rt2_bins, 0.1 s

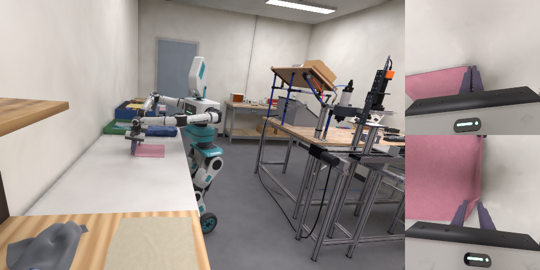R 549 -129 851, 19 10 -98, 92 -38 13, 32. L 620 51 850, 7 -21 -98, 93 -35 14, 3. Base. Camera 945 1485 1455, -51 -81 -29, -85 51 9

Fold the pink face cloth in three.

0 129 127 130 129 130 130 190 128 128 128 128 128 128 255 128 128 128
